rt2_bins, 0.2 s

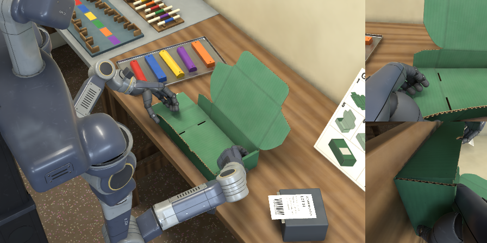R 509 -141 25, 73 6 -68, -4 100 5, 3, tips 15 37 123, 18 55 123, 5 55 124, -12 55 121, -28 55 109. L 426 142 68, 10 -66 -74, -99 -15 0, 60, tips 15 -9 125, 21 -84 125, 4 -84 125, -12 -85 122, -27 -87 109. Base. Camera -173 -942 1259, 37 61 -70, 84 -54 -3

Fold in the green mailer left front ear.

0 128 128 128 128 128 128 255 128 128 128 128 128 128 128 128 128 128 128 128 128 128 128 129 128 123 128 129 130 96 128 128 128 128 128 128 128 128 128 128 128 128 128 128 128 128 128 128
